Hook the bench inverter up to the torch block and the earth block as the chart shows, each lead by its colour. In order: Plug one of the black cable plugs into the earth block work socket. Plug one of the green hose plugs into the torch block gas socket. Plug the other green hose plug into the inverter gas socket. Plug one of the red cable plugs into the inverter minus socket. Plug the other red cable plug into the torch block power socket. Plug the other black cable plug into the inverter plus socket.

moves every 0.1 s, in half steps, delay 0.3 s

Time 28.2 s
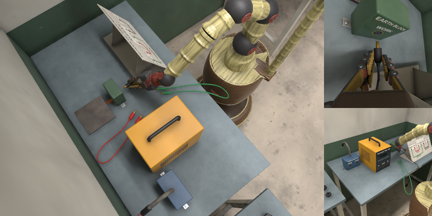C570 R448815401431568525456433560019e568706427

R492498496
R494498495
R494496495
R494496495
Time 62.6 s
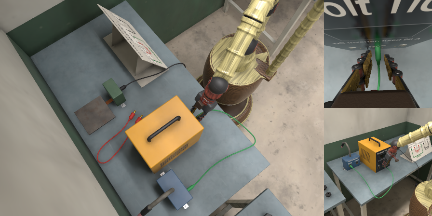C570 R530808351470593480443499583032e598690443

R471466554499540496500
R470472553499540496500
R467476550499542496500
R466480548499542496500
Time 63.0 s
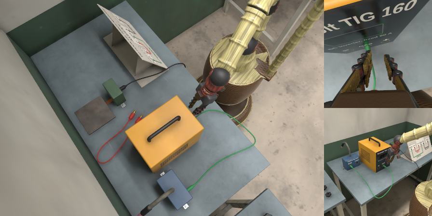C570 R528800359469594485461502592032e601690448

R465482546500542497500
R461484542500540497500
R459484536502540499500
R457486530500540497500
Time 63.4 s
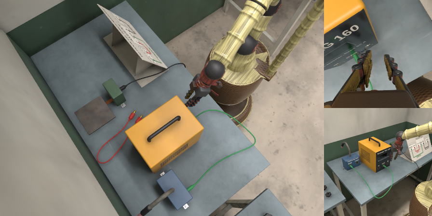C570 R522796368468595493489504599032e603689450

R455486524502542496500
R453488518502540496500
R451488512502540499500
R452490506502540499500
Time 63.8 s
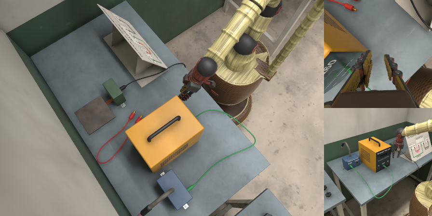C570 R514793376470595501517504598032e601689447

R451490502500540497500
R452494499502540496500
R452496499502540496500
R455498497500540497500
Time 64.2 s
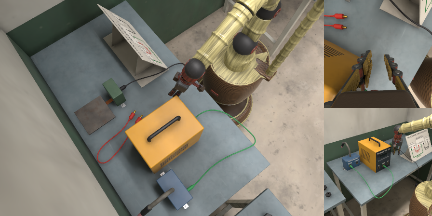C570 R503791378474596511547502588032e591689437

R454498495500540497500
R454500495500540497500
R454502492499540496500
R454504492498540497500
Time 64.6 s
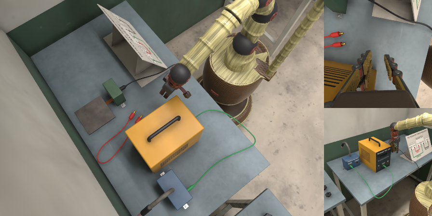C570 R494791377481597518567500574032e583690431

R453504491499540498500
R454506489500540497500
R454506489500540497500
R453508488500540500500
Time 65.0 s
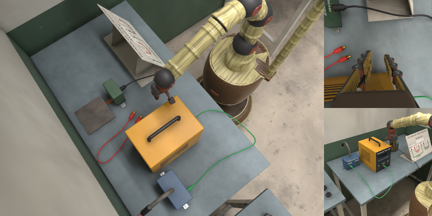C570 R484792375490597522587498549032e569695422

R454510485500540500500
R454512482502540499500
R454514479502540499500
R455518477500540500500
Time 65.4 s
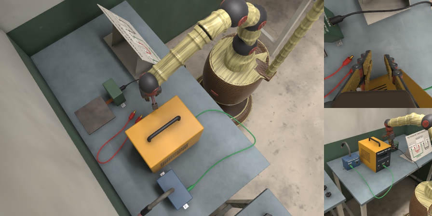C570 R475793373497597524596496526032e560699417

R455520474501540502500
R459522469503538500500
R463528461503538500500
R469534456504540502500
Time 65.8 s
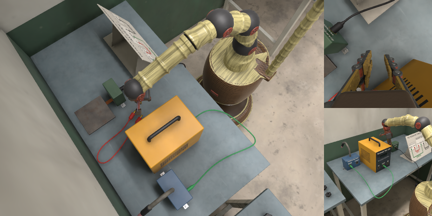C570 R466797369505597525600495498032e547706410

R474540452507540502500
R483546448508538501500
R492552443508536501500
R501552454508530501500
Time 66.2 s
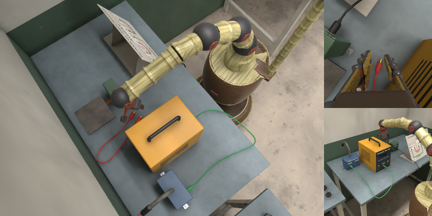C570 R457803362512596525596496471032e536717403

R504546472506522501500
R504532489503512500500
hold
R503500500
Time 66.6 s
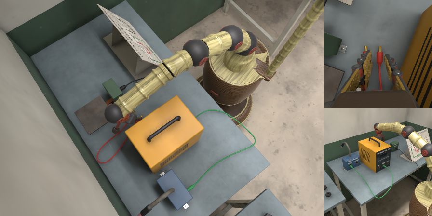C570 R455813351518594527585499448032e527730393

hold
Re496522495
hold
hold
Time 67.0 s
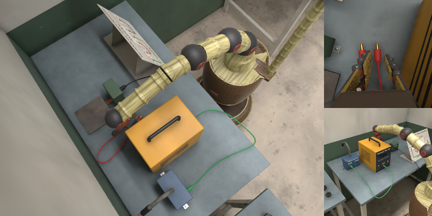C570 R455818349519594528582500443032e526734392

R501506504501502502500
R502516506503502500500
R501526504
R501528502
